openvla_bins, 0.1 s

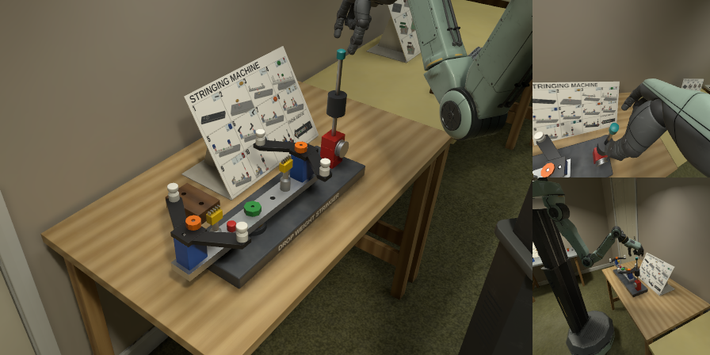R 192 -338 1287, -30 81 51, -23 -58 78, 53, tips 19 6 149, 19 105 150, 8 53 89, -13 48 80. Base. Camera 895, 1 -81 -59

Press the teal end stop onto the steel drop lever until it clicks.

135 126 126 126 125 132 119 128 128 128 128 128 128 128 128 128 128 128 128 128 128 128
